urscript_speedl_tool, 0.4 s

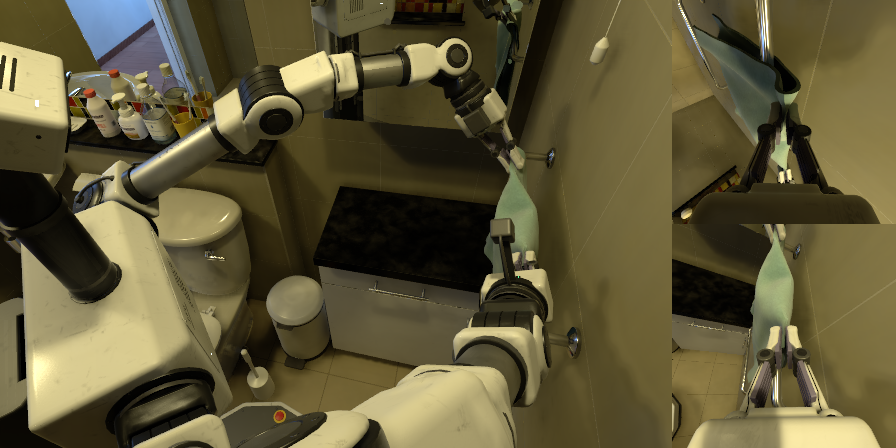R 237 499 363, 43 44 79, 87 -44 -23, 4. L 288 503 594, 56 71 -43, 71 -68 -19, 4. Camera 1866, -6 73 68, 100 8 0

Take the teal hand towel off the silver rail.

speedl(in_tool([0.002, -0.004, -0.003, 0.00, 0.00, 0.00]), a=5) # right
rq_move(255) # right
speedl(in_tool([-0.004, -0.003, -0.007, 0.00, 0.00, 0.00]), a=5) # left
rq_move(255) # left
